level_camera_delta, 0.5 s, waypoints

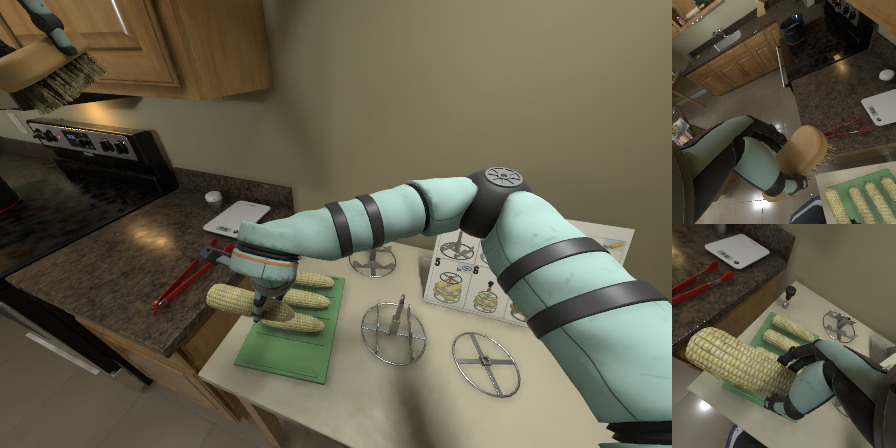R -131 377 241, -39 88 -26, 30 39 87, 29, tips 11 18 104, 25 58 105, 5 60 105. L -293 -2 276, 28 94 20, 95 -31 9, 37, tips 13 -13 105, 18 -62 105, 4 -63 105. Base. Camera 1447, 0 60 80, 100 -1 0

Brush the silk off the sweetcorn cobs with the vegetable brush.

R462379502456524555483t511540480i492471488m499485495 L500500499500500500485t503470491i499520493m500510497 B500500500
